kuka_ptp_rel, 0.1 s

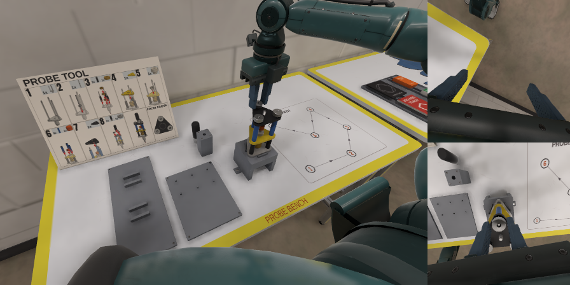R joints 108 63 -104 97 98 -91 -151, 464 -346 1043, 0 0 -100, 9 -100 0, 30. L joints 93 96 -99 136 -94 86 -123, 278 361 967, 0 -1 -100, -29 96 -1, 110. Torso joints 423. Base. Head -26 46. Camera 102 -35 1352, 63 -30 -72, -43 -90 0

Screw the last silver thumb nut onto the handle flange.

R: GRIP(0.1)
